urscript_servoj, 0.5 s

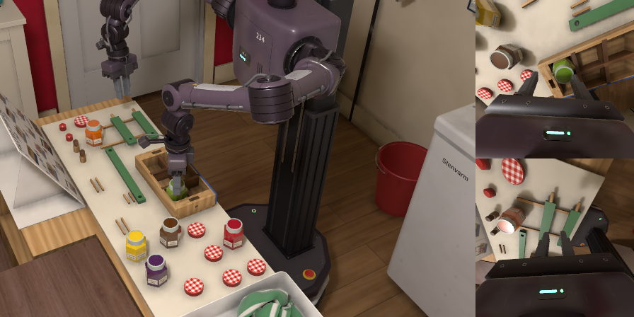R joints 122 78 -130 116 -73 10 16, 395 -329 136, 0 18 -98, -94 -34 -7, 22. L joints 108 30 -119 110 -66 8 -39, 432 109 123, 1 0 -100, -46 -89 0, 66. Torso joints 691. Base. Camera 1030 1237 1280, -44 -63 -64, -85 53 7
servoj([2.1245, 1.3592, -2.2710, 2.0242, -1.2688, 0.1742, 0.2876]) # right
rq_move(204) # right
servoj([1.8929, 0.5155, -2.0735, 1.9277, -1.1547, 0.1369, -0.6795]) # left
rq_move(101) # left
set_torso([0.691])
set_base([0.000, 0.000, 0.0000])

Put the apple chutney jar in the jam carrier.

servoj([2.1244, 1.3605, -2.2715, 2.0236, -1.2690, 0.1740, 0.2858]) # right
servoj([1.9026, 0.6622, -2.1378, 1.7310, -1.1741, 0.1976, -0.8345]) # left
